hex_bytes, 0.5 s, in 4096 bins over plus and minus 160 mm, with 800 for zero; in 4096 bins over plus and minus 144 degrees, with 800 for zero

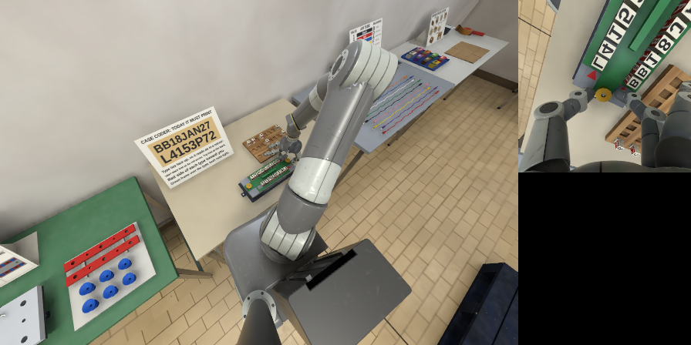R 161 799 583, 0 100 0, -90 0 44, 35, tips 0 -30 176, 30 124 158, 0 28 178, -30 125 157. Base. Camera 872, 0 85 53, 100 0 0

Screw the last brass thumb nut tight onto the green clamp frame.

8047FE7FE8027FF69EC4D800800800800800800800800800800800800800800800
